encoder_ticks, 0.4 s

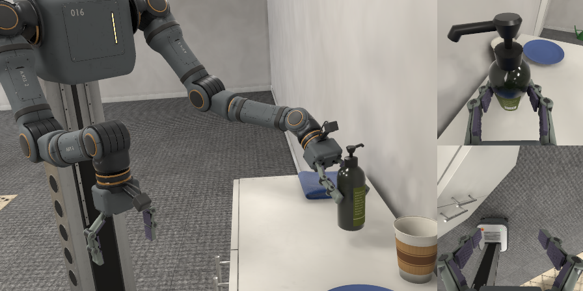R joints 22 0 83 0 -105 0, 533 -217 114, 0 0 -100, 0 -100 0, 106. L joints 27 11 57 47 -35 -46, 734 253 126, 80 -27 -53, -32 -95 -1, 61. Torso joints 831. Camera 1273 -592 565, -72 62 -30, 67 74 -8
2298,2048,2996,2047,851,2048,106,2357,2178,2702,2587,1644,1527,61,831

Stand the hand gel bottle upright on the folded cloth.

2298,2048,2995,2048,852,2048,106,2224,2361,2880,2808,1545,1481,41,831
